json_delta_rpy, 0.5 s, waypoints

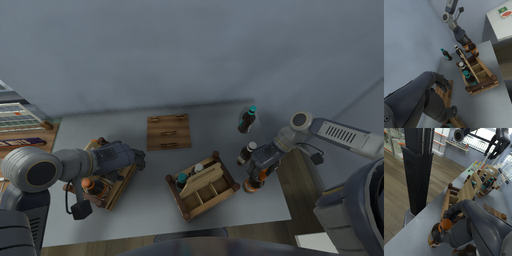R 261 -277 181, -29 -5 -96, -18 98 0, 26, tips 15 26 124, 24 66 125, 6 66 125, -10 41 66, -21 39 59. L 272 152 333, 0 0 -100, -53 85 0, 42, tips 15 -18 124, 24 -75 125, 6 -75 125, -10 -41 66, -21 -40 60. Base. Head -6 60. Camera 98 -8 855, 49 -5 -87, -10 -99 0

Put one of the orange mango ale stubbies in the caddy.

{"right": {"position": {"x": -0.1, "y": 0.0, "z": 0.0}, "grip": 0.05, "thumb": {"thumb_x": 1.9, "thumb_y": 25.3, "thumb_z": -7.9}, "index": {"index_x": -1.6, "index_y": -13.2, "index_z": -3.3}, "middle": {"middle_x": 0.1, "middle_y": -12.5, "middle_z": -4.4}, "ring": {"ring_x": 0.0, "ring_y": 0.0, "ring_z": -2.5}, "little": {"little_x": 0.0, "little_y": 0.0, "little_z": -2.0}}, "left": {"position": {"x": -0.1, "y": 0.1, "z": 0.0}, "thumb": {"thumb_x": 0.1, "thumb_y": 0.4, "thumb_z": 0.0}, "index": {"index_x": 0.0, "index_y": -0.4, "index_z": 0.4}, "middle": {"middle_x": 0.0, "middle_y": 0.3, "middle_z": -0.1}, "ring": {"ring_x": 0.0, "ring_y": 0.0, "ring_z": -0.8}, "little": {"little_x": 0.2, "little_y": 0.0, "little_z": 0.1}}, "base": {"forward": 0.1, "left": 0.0, "turn_left": 0.0}, "head": {"pan": -0.1, "tilt": 0.0}}
